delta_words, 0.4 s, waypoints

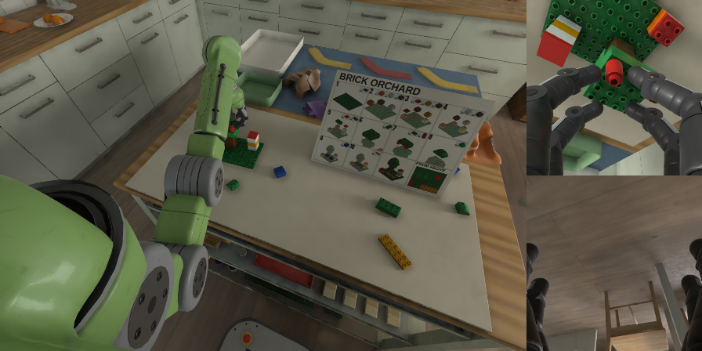R 589 695 -196, 16 98 -13, 63 0 77, 126, tips 18 -74 147, 18 74 147, -18 74 147, -18 -74 147. L -108 514 622, -4 97 22, -98 0 -21, 21, tips 18 18 147, 18 -19 147, -18 -18 146, -18 18 146. Base. Head 24 52. Camera 1512, 0 79 61, 100 0 0

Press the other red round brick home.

R right 0i500500500m500500500r500500500 L up 11 tipaway 0t500500500m500500500r500501500 B500500500 E501500
